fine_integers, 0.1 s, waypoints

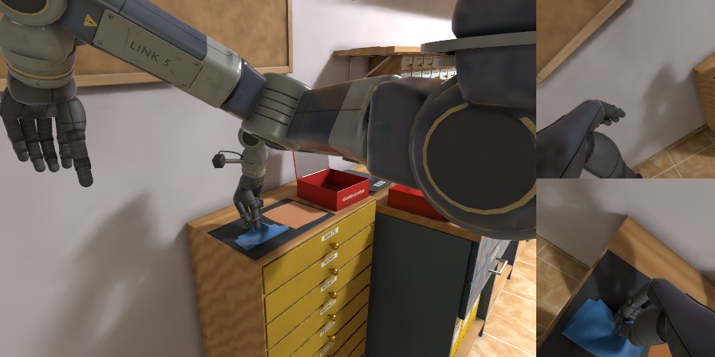R 609 -10 24, -47 4 -88, 88 -6 -47, 0, tips 16 39 125, 24 48 125, 8 49 127, -10 42 57, -22 41 52. L 540 371 285, 0 0 -100, -100 0 0, 96, tips 15 12 123, 21 -106 124, 4 -106 125, -13 -107 122, -28 -104 102. Camera 52 466 404, 68 -65 -33, -70 -71 -4
60945,-1004,2412,-20092,-18657,4663,0,1572,3860,12538,2441,4841,12508,752,4941,12672,-1005,4190,5735,-2152,4092,5209,54032,37056,28466,22201,-22208,-30,9600,1506,1198,12309,2108,-10565,12424,400,-10619,12530,-1253,-10691,12154,-2813,-10437,10222

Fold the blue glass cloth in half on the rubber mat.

60230,-862,2412,-20112,-18670,4659,0,1523,4999,12192,2271,4404,12336,612,4259,12325,-998,4196,5725,-2118,4092,5208,53989,37148,28464,22221,-22197,-41,9600,1506,1198,12309,2108,-10565,12424,401,-10619,12530,-1253,-10691,12154,-2813,-10437,10222
